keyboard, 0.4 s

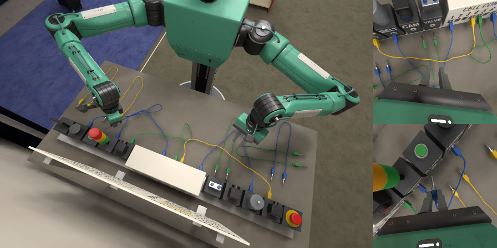R -323 716 320, -22 97 -13, -52 -1 85, 14. L 223 652 213, -19 96 -20, -72 0 69, 21. Base. Camera 819, 2 91 40, 100 -2 0

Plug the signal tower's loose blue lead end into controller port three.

R> d98 r2 s28 q10 x14
